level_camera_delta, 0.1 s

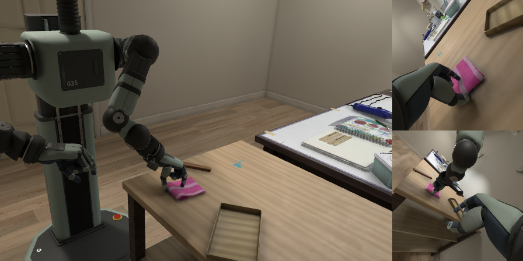R -248 412 662, 41 91 12, 88 -42 23, 16, tips 13 20 104, 13 59 105, 5 37 62, -8 33 55. L -38 526 802, 7 100 -6, -85 3 -53, 25, tips 13 -14 104, 13 -65 105, 5 -37 62, -8 -34 56. Camera 544, 2 39 92, 100 -5 0

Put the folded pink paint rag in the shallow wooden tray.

R500500500500500500499t500500500i500500500m500500500r500501500 L500502499t500500500i500501500m500500500r500500500
